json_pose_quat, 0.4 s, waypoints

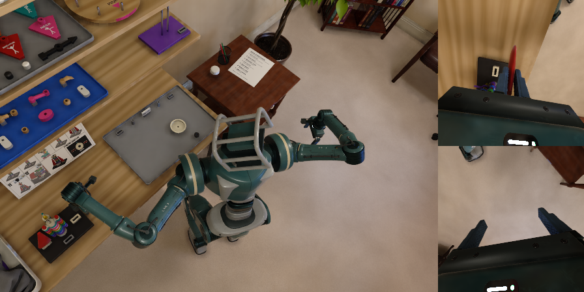R 169 -518 74, 0 0 -100, 98 -17 0, 110. L 56 649 169, 4 -6 -100, -86 -50 0, 13. Base. Camera -429 440 1553, 39 -27 -88, -31 -94 15
{"right": {"position": [0.169, -0.518, 0.074], "rotation": [0.001, 0.766, 0.643, 0.001], "gripper": 0.110}, "left": {"position": [0.056, 0.649, 0.169], "rotation": [0.018, 0.866, -0.498, 0.032], "gripper": 0.013}, "base": [0.000, 0.000, 0.000]}

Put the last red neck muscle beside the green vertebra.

{"left": {"position": [0.052, 0.738, 0.160], "rotation": [0.001, 0.866, -0.500, 0.002], "gripper": 0.000}}
